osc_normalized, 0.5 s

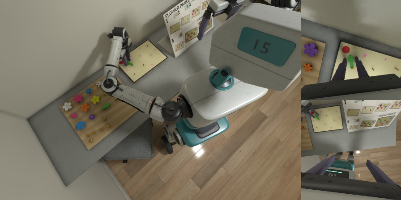R 290 -93 373, 0 0 -100, 0 -100 0, 128. L 554 285 33, 0 0 -100, 65 -76 0, 34. Base. Camera -86 390 930, 33 -13 -94, -43 -90 -2

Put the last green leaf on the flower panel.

[0.000, 0.000, 0.000, 0.000, 0.000, 0.000, -1.00, -0.301, 0.303, 0.196, 0.001, 0.005, 0.419, 0.48, 0.000, 0.000, 0.000]
